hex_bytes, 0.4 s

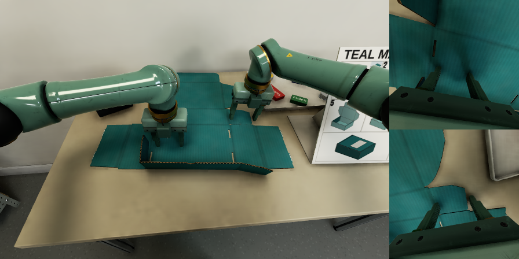R 166 440 428, -6 100 0, 100 6 0, 70. L -75 438 317, 0 100 0, 100 0 0, 60. Base. Head 0 50. Camera 455, 0 77 64, 100 0 0

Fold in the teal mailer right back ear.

8008008008008008005D97FF7FF89F800800800745800800800800800
